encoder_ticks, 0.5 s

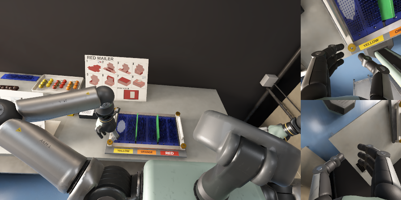R joints 26 111 -23 115 -69 36 52, 388 -449 129, 14 37 -92, 42 82 39, 35, tips 0 -27 144, 23 25 147, 0 25 147, -23 25 147. L joints 145 62 -134 136 -77 16 -145, 395 311 97, 8 0 -100, -52 -86 -4, 36, tips 0 28 144, 23 -26 147, 0 -26 147, -23 -26 147. Torso joints 669. Base. Camera -81 181 806, 73 -8 -68, 0 -99 11
2344,3312,1788,3356,1266,2462,2636,35,0,-27,144,23,25,147,0,25,147,-23,25,147,3698,2758,523,3591,1175,2235,402,36,0,28,144,23,-26,147,0,-26,147,-23,-26,147,669,0,0,2048

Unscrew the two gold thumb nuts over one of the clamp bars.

2537,3136,1630,3376,1264,2450,2800,36,0,-28,145,23,26,147,0,26,147,-23,26,147,3698,2757,523,3591,1174,2236,402,37,0,28,144,23,-26,146,0,-26,146,-23,-26,146,668,0,0,2048
